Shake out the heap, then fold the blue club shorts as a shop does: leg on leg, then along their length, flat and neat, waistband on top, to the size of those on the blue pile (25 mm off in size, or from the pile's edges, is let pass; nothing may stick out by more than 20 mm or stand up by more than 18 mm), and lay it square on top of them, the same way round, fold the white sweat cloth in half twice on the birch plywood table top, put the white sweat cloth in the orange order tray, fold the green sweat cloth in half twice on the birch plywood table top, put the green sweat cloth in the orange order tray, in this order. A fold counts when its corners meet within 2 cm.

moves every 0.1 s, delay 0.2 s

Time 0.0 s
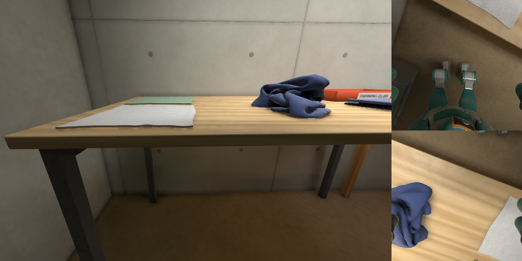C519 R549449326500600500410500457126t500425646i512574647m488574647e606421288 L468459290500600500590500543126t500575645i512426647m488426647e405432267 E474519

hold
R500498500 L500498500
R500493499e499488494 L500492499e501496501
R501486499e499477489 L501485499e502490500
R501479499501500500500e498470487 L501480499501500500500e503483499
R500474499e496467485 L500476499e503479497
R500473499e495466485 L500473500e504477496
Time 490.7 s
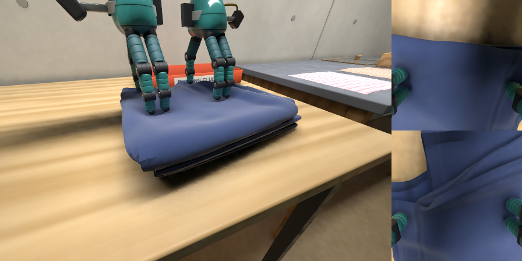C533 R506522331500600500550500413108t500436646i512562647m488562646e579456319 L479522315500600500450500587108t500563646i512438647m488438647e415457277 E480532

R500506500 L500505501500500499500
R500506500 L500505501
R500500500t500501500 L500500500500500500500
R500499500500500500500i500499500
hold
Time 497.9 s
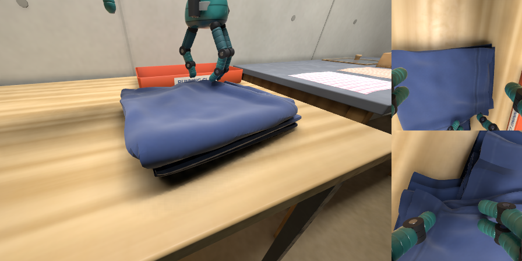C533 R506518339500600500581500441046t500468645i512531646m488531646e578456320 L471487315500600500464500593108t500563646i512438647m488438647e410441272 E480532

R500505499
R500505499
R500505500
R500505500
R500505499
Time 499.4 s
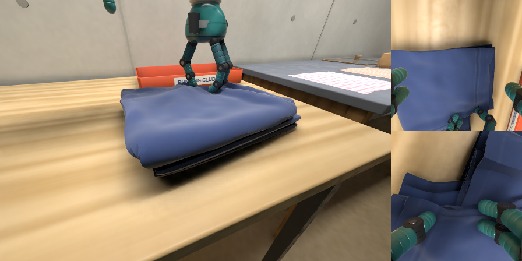C533 R506524339500600500581500441046t500468645i512532647m488531646e578458320 L471487315500600500464500593108t500563646i512438647m488438647e410441272 E480532

Rt500499501
hold
Rt500496501i500504500m500506501
R501501501t500493500i500506499m500508501
R501501502t500493500m500508501
R501502503t500494500m500508501
R502502503i500501500m500507500
R502501504m500507500
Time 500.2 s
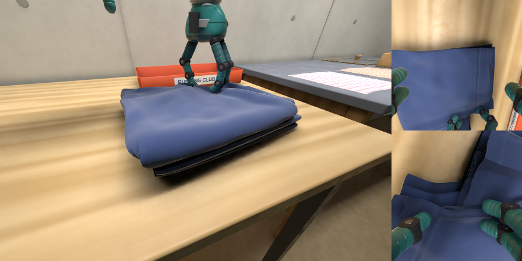C533 R506524340500600500581500441058t500461646i512537646m488535647e578458320 L471487314500600500464500593108t500563646i512438647m488438647e410441272 E480532

R502501504m500503500
Rt500504499i500497500m500496500
Rt500510498i500493499m500491499
Rt500515497i500490499m500488498
R501501501501500501500t500511498
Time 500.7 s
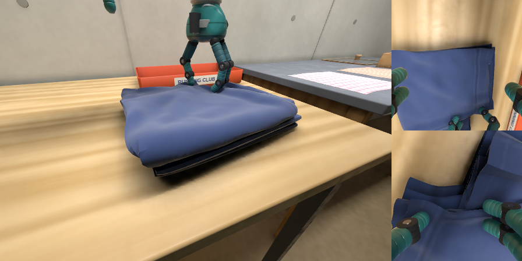C533 R506524341500600500581500441054t500464645i512534646m488535646e578459320 L471487314500600500464500593108t500563646i512438647m488438647e410441272 E480532

Rt500506500m500492500
Ri500497500
R500501501t500500501
R500499501t500499501i500499501
R500494501m500497500
R499486502t500499501
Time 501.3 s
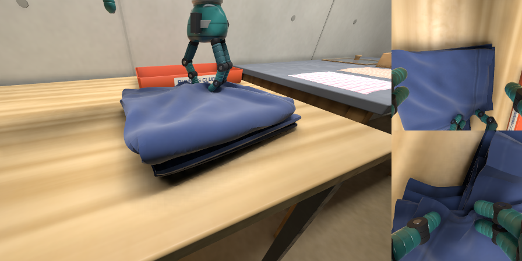C533 R507524341500600500581501441036t500473644i512526646m488527646e578458320 L471487315500600500464500593108t500563646i512438647m488438647e410441272 E480532

R499477502500500499500
R500472501500501499500
R501471499499504500500t500495500i500506500m500507500
R502471500499507500500t500491500i500510500m500511500
R499510501501498500500
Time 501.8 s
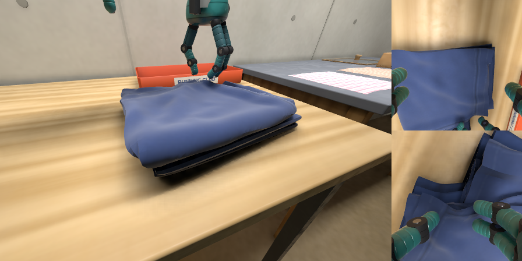C533 R507512341500600500579500439038t500471645i512527646m488526646e578453319 L471487314500600500464500593108t500563646i512438647m488438647e410441272 E480532

hold
hold
hold
R501500499
R500500499t500508500i500493500m500493500
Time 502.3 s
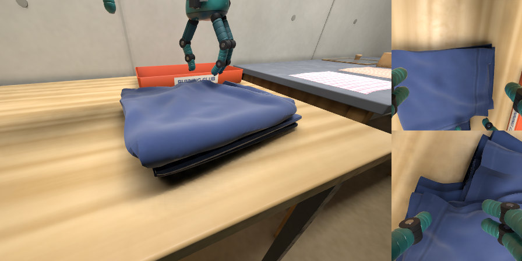C533 R506514342500600501580500440055t500463645i512536646m488535646e578454319 L471487315500600500464500593108t500563646i512438647m488438647e410441272 E480532

R499501498499500500500t500512500i500488500m500489500
R498501496t500512500i500488500m500488500
R498500496t500512500i500488500m500489500
R498500496500499500500t500512500i500488500m500489500
R499500496t500510500i500489500m500489500
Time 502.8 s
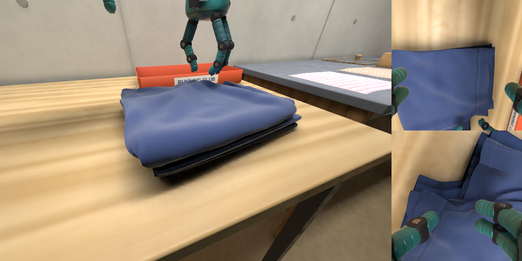C533 R506514340500600500580500440033t500475645i512525646m488525646e578455320 L471487315500600500464500593108t500563646i512438647m488438647e410441272 E480532

R499500497499500500500t500507498i500495499m500495499
R500500498t500502500i500498500m500499500
Rt500504499i500497499m500498499
Rt500513495i500490497m500490497
Rt500499500i500501500m500499500
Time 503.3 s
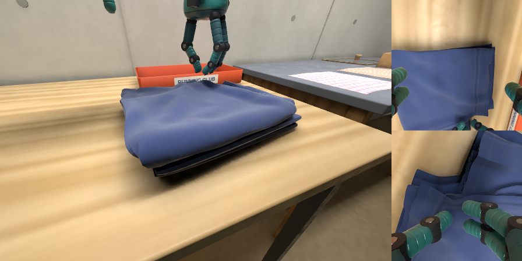C533 R506514339500600499581500441011t500486645i512514646m488515646e578455320 L471487315500600500464500593108t500563646i512438647m488438647e410441272 E480532

R500501501t500505498i500495499m500496499
R500503501t500493503i500503502m500502502
R500506500
R500506500
R500506501t500498501
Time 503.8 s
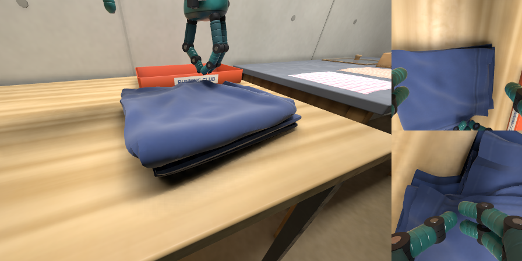C533 R506515339500600499581499441003t500490644i512510646m488511646e578455320 L471487315500600500464500593108t500563646i512438647m488438647e410441272 E480532

R500505501
R500505500
R500505500
R500506500
R500506501
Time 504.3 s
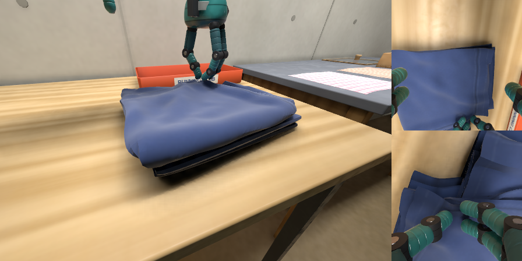C533 R506518339500600499581500441008t500487645i512512647m488512646e578457320 L471487315500600500464500593108t500563646i512438647m488438647e410441272 E480532

R500506501
R500506500501500500500
R500505500
R500505500
R500506501
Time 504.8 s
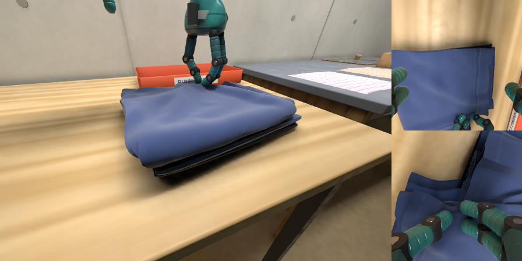C533 R506521339500600500581500441008t500487645i512512647m488512646e578458320 L471487315500600500464500593108t500563646i512438647m488438647e410441272 E480532

R500506501
R500506500
R500507500
R500506500
R500500500m500501501
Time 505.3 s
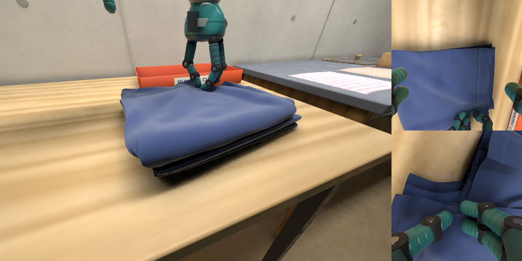C533 R506524340500600500581500441008t500487645i512512647m488511646e577460320 L471487314500600500464500593108t500563646i512438647m488438647e410441272 E480532

hold
hold
hold
hold
hold
R501501501
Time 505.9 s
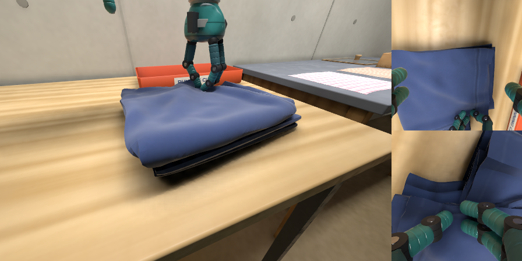C533 R505523340500600500581500441008t500487645i512512646m488512646e577459320 L471487315500600500464500593108t500563646i512438647m488438647e410441272 E480532

R503501501m500502500
R503501502m500502500
R503501502500499500500m500502501
R504501502
hold
R502500501
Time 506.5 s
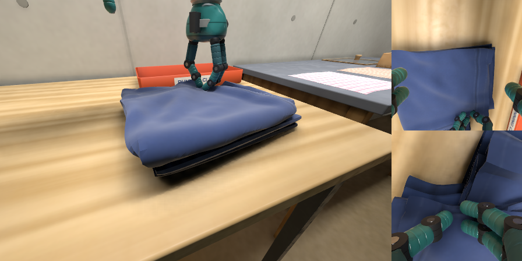C533 R507523340500600500581500442008t500487645i512512647m488512646e579459320 L471487315500600500464500593108t500563646i512438647m488438647e410441272 E480532

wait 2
Rm500502501
hold
R500498500
R500491500
R500482500499501500500m500502501
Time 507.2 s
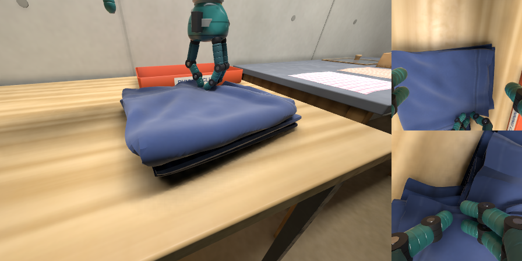C533 R507523341500600500581500442008t500487645i512512647m488512647e579459320 L471487315500600500464500593108t500563646i512438647m488438647e410441272 E480532

R499473500m500501500
R500467501500503500500m500499499
R503465501500508500500
R506466501500512500500
R510467501500514500500
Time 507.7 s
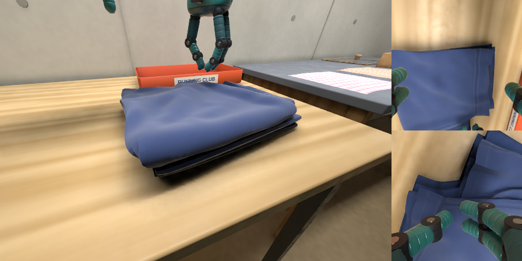C533 R508508341500600499577500437008t500487645i512512647m488512647e579453319 L471487314500600500464500593108t500563646i512438647m488438647e410441272 E480532

R514468501500514500500
R517468501500513500500
R518471501500512500500
R516478501499510500500
R511486501499507499500
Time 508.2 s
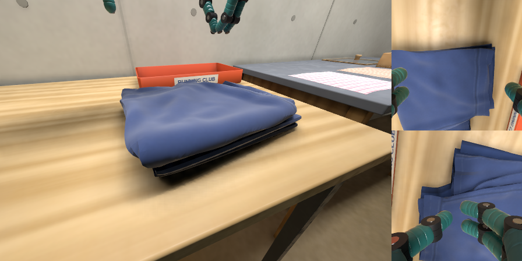C533 R515491341499600500559500419008t500487645i512512647m488512646e585445316 L471487314500600500464500593108t500563646i512438647m488438647e410441272 E480532

R506494501500503499500
hold
hold
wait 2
B500502500
B499505500
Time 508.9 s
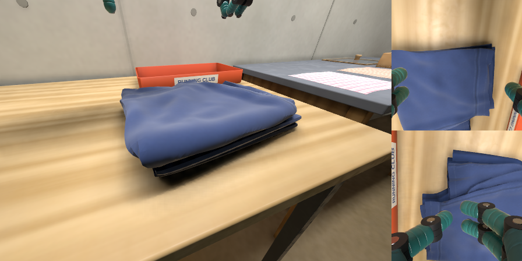C533 R519487341500600499554500416008t500487645i512512647m488512646e587444315 L471487315500600500464500593108t500563646i512438647m488438647e410441272 E480532

B499507500
B499508500
B499510500
B499512500
B498513500
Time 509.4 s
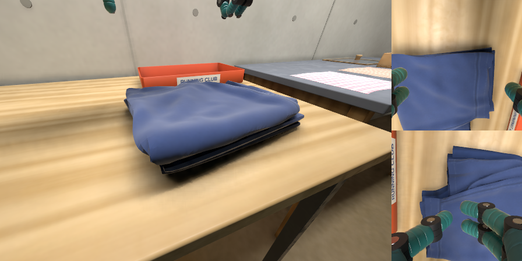C532 R514484343500600499554500416008t500487645i512512647m488512646e582440317 L467483316500600500463500593108t500563646i512438647m488438647e406437273 E480532

B498515500
B498517500
B498519500
B498521500
B497522500
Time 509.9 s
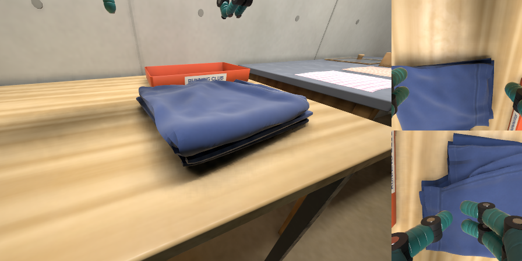C532 R515487341500600499554500416008t500487645i512512647m488512646e582443314 L467487315500600500464500593108t500563646i512438647m488438647e405440272 E480532

B497523500
B497525500
B497527500
B496529500
B496530501
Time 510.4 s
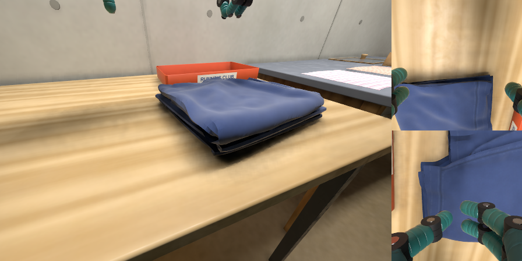C532 R515488341500600499554500416008t500487645i512512647m488512646e581444313 L467488314500600500463500593108t500563646i512438647m488438647e405441270 E480532

B496531501
B496532500
B496533500
B496534500
B496535500
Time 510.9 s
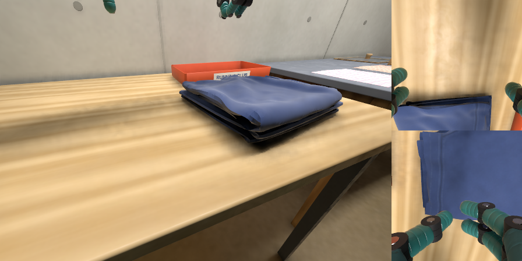C532 R516485340500600499556499417008t500487645i512512647m488512646e584441314 L468484312500600500462500592108t500563646i512438647m488438647e409438268 E480532

B496536500
B496537500
B496538500
B495539500
B495539500
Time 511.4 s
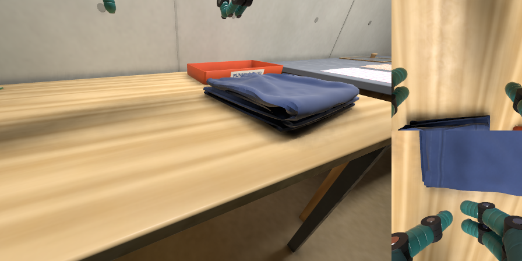C532 R511486342500600499555500416008t500487645i512512647m488512646e579442315 L463485315500600500463500593108t500563646i512438647m488438647e403439272 E480532

B495540500
B495540500
B495540501
B495540501
B495541500
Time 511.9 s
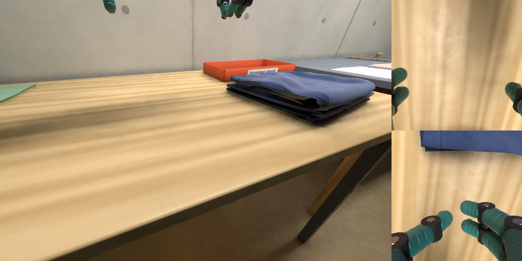C532 R511484343500600499554499416008t500487645i512512647m488512646e577440316 L464484316500600500463500593108t500563646i512438647m488438647e401437272 E480532

B495541500
B495541500
B495541500
B495541500
B495540500
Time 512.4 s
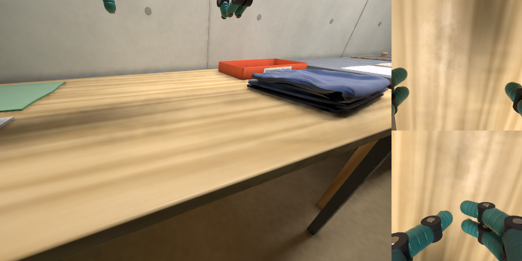C532 R510487338500600499554499416008t500487645i512512647m488512646e578443311 L462487311500600500464500593108t500563646i512438647m488438647e402441268 E480532

B496540500
B496539500
B495538500
B495538500
B495538500
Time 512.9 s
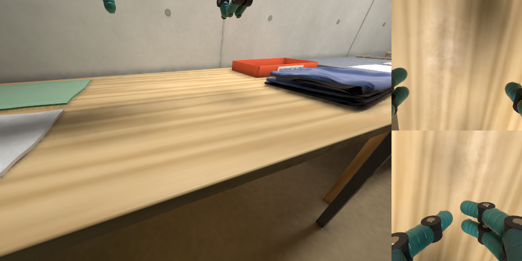C533 R511485335500600499555499417008t500487645i512512647m488512646e580441309 L464485308500600500463500593108t500563646i512438647m488438647e404438264 E480532

B496537501
B496536501
B496535500
B496534500
B496532500
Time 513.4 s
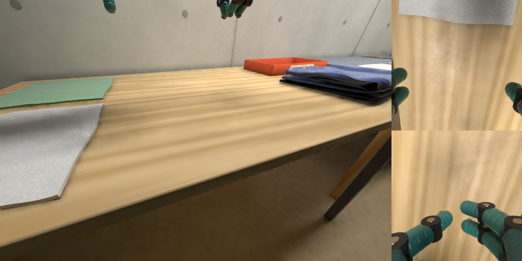C532 R513490346500600499555499416008t500487645i512512647m488512646e580446319 L466490318500600500463500593108t500563646i512438647m488438647e404443274 E480532

B496531500
B496530500
B496529500
B497527500
B497526500
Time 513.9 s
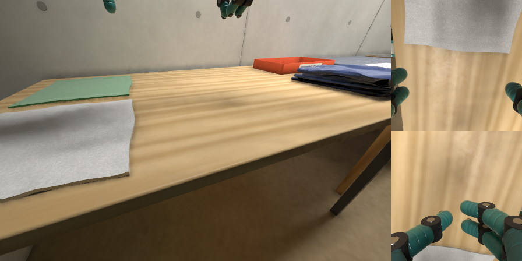C531 R513487341500600499554499416008t500487645i512512647m488512646e581443314 L465487314500600500464500593108t500563646i512438647m488438647e405440271 E480532

B497524500
B497522500
B498521500
B498520500
B498518500
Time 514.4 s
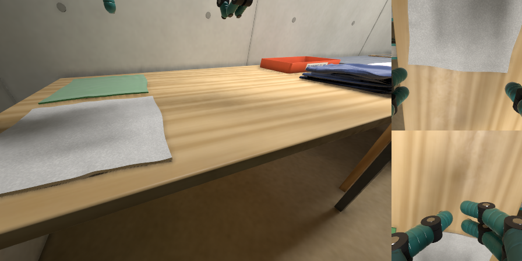C532 R515486342500600499555500417008t500487645i512512647m488512646e582442316 L467486315500600500462500593108t500563646i512438647m488438647e406440271 E480532

B498516500
B498514500
B498513500
B499511500
B499509500
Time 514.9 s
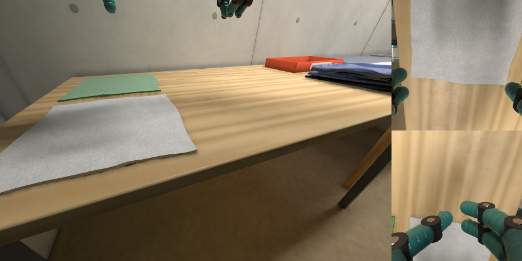C532 R512488342500600499554500416008t500487645i512512647m488512646e580444315 L464487315500600500464500593108t500563646i512438647m488438647e403441272 E480532

B499507501
B499505500
hold
hold
hold
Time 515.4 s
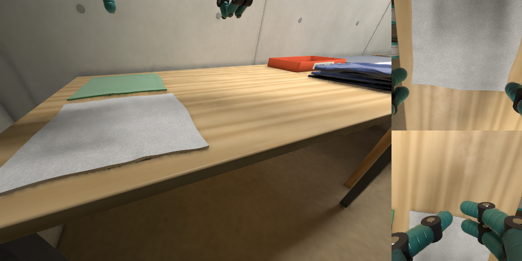C532 R518486345500600500554499416008t500487645i512512647m488512646e587443319 L471486318500600500463500593108t500563646i512438647m488438647e410440276 E480532

hold
hold
R494505502500501500500t500496500i500504500m500504500 L492505503t500496500i500504500m500503500
R487512505500503500500t500487500i500513500m500513500 L484512508500501500500t500488500i500512500m500510500
R478520509499504500500t500487500i500513500 L474519514499501500500m500510500
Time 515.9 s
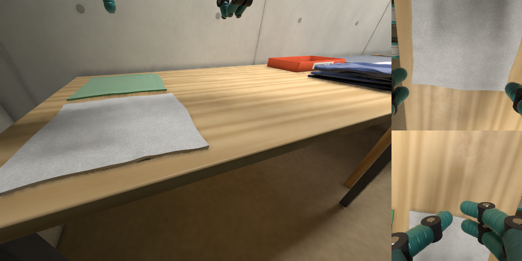C532 R518487346500600500554500416010t500486646i512513647m488513646e586443320 L470487319500600500463500593107t500562646i512439647m488439647e410440275 E480532

R472523511499505500500t500491500 L468524517499501500500t500492500i500512500m500510500
R470525512500506499500 L464525518499501500500t500495500i500512500m500511500
R469525511500506499500 L464524518499502499500t500496500i500512500m500511500
R470524511500506500500m500501500 L465524518t500495500i500512500m500511500
R471525511500506500500 L465525518500501500500t500493500i500512500m500511500
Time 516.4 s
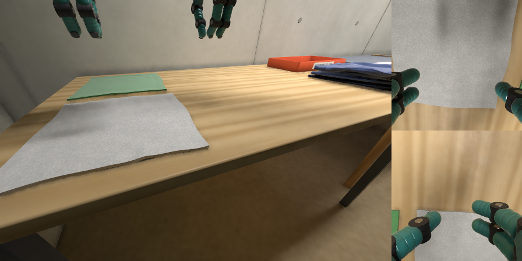C532 R505498351501600498547498412034t500474646i512525647m488525646e572449325 L455498327501600498465502594079t500550646i512456647m488453647e403448273 E480532

R471526511500506500500 L465526518500502501500t500491500i500512500m500512500e494511497
R470525511500506500500 L465526517t500491500i500506500m500512500e495510497
R470525511500506500500 L465525518500501500500t500489500i500505500m500506500
R471525510500506500500 L466524517499501500500t500488500i500504500m500506500
R477521509500505500500 L473520514500501500500t500495500i500501500m500502500
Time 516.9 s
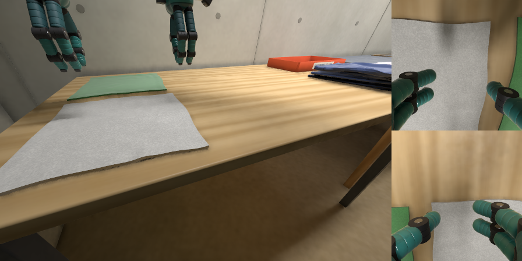C532 R489512357501600497536496407035t500473646i512526647m488525646e553456327 L436511337501600497468503595052t500539646i512470647m488470647e400455272 E480532

R484514506501503500500 L481514510500501500500t500492498i500509498m500510498
R491507503 L490507505t500496500i500502500m500502500
L497502502t500492498i500505499m500506498
Lt500499501i500498501m500497501
Lm500497500
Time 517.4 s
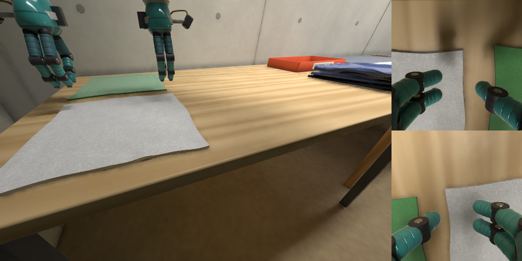C532 R480520360502600497530497405035t500473646i512526647m488525646e544460326 L425519342501600496470504595034t500527645i512477646m488477646e402459273 E480532

R500501500 L500501500
R500506501 L499506500m500499500
R499511501 L499513499i500499500
R499515501499500501500 L499516499
R499515501 L499516499
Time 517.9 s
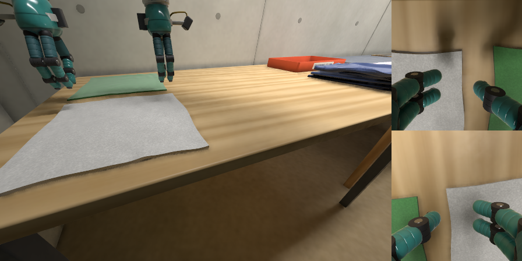C532 R480522361501600497530497405035t500473646i512526647m488525646e544461326 L424521342501600496469504595035t500527646i512475647m488475646e401461273 E480532

R500515502 L500516500501501500500
R499514502 L500515500
R499509501 L499509500
L499503500
hold
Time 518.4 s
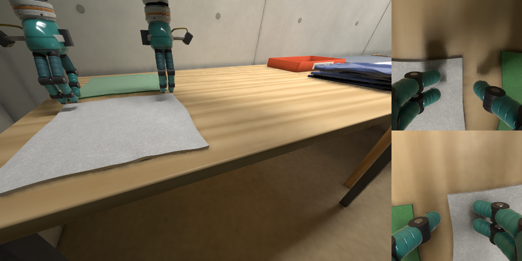C532 R479530361500600496530496405035t500473646i512526647m488525646e543465325 L424530342501600497470503595035t500527646i512475647m488475647e401465273 E480532

hold
R500501500 L500501500
R500502500 L500503500
R500504500 L500504500
R500504500 L500504500
R501504500 L500503500
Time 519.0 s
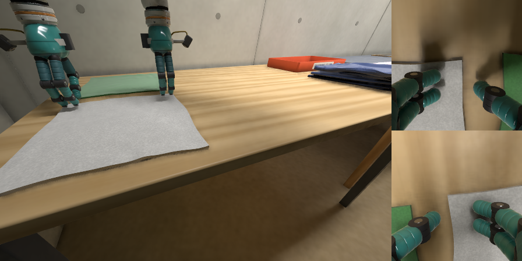C532 R479530361500600496530496405035t500473646i512526647m488525646e543466325 L424531342501600497470503595035t500527646i512475647m488475647e401466273 E480532

R501504500 L499503500499499500500
R500504501 L499504500
R500504501500501499500 L500505500
R500505501 L500505500
R500500500500500500500 L500500500
